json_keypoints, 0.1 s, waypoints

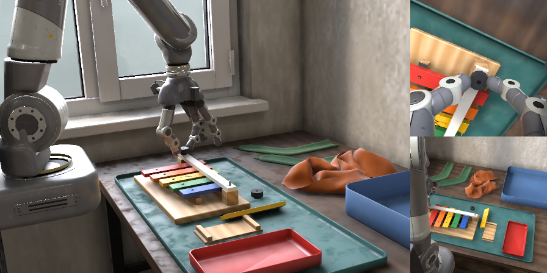R 415 153 846, 0 0 -100, 92 38 0, 21, tips 0 -23 176, 30 98 176, 0 21 178, -30 94 177. Camera 22 -1067 1197, 34 91 -25, 93 -36 -5
{"arm": {"points": [414.8, 152.7, 966.3, 396.1, 145.0, 846.3, 433.6, 160.5, 846.3], "thumb": [0.0, -22.8, 175.5], "index": [30.3, 97.6, 175.6], "middle": [0.0, 21.1, 177.8], "ring": [-30.3, 94.4, 176.7]}}

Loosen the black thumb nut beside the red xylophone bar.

{"arm": {"points": [415.0, 152.9, 965.9, 406.8, 142.4, 845.9, 423.2, 163.6, 845.9], "thumb": [0.0, -4.4, 168.6], "index": [30.3, 97.2, 175.8], "middle": [0.0, -6.8, 165.3], "ring": [-30.3, 94.3, 176.7]}}
